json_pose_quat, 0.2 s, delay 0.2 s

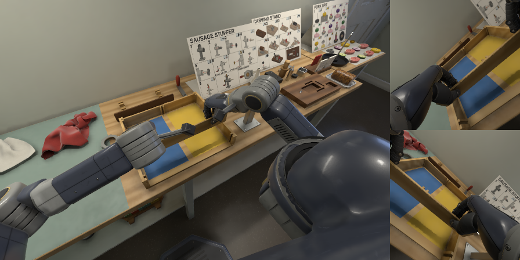R 425 -303 998, 10 2 -99, 98 14 11, 0, tips 16 41 123, 21 57 125, 5 55 124, -12 53 122, -27 54 109. L 425 -78 996, 10 -1 -99, -98 14 -10, 0, tips 16 -41 123, 21 -57 125, 4 -55 124, -13 -53 122, -28 -54 110. Base. Head -30 50. Camera 96 -44 1437, 56 -32 -77, -50 -87 0
{"right": {"position": [0.425, -0.303, 0.998], "rotation": [0.034, 0.655, 0.754, 0.041], "gripper": 0.000, "thumb": [0.016, 0.041, 0.123], "index": [0.021, 0.057, 0.125], "middle": [0.005, 0.055, 0.124], "ring": [-0.012, 0.053, 0.122], "little": [-0.027, 0.054, 0.109]}, "left": {"position": [0.425, -0.078, 0.996], "rotation": [0.037, -0.655, 0.754, -0.038], "gripper": 0.000, "thumb": [0.016, -0.041, 0.123], "index": [0.021, -0.057, 0.125], "middle": [0.004, -0.055, 0.124], "ring": [-0.013, -0.053, 0.122], "little": [-0.028, -0.054, 0.110]}, "base": [0.000, 0.000, 0.000], "head": [-0.523, 0.872]}

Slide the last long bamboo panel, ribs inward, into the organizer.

{"right": {"position": [0.427, -0.300, 0.998], "rotation": [0.034, 0.656, 0.753, 0.038], "thumb": [0.017, 0.066, 0.111], "index": [0.020, 0.039, 0.117], "middle": [0.005, 0.047, 0.120], "ring": [-0.012, 0.048, 0.119]}, "left": {"position": [0.427, -0.075, 0.995], "rotation": [0.034, -0.656, 0.753, -0.038], "thumb": [0.016, -0.066, 0.111], "index": [0.020, -0.042, 0.119], "middle": [0.005, -0.046, 0.120], "ring": [-0.012, -0.048, 0.120], "little": [-0.027, -0.055, 0.110]}, "base": [-0.008, -0.008, 0.000]}
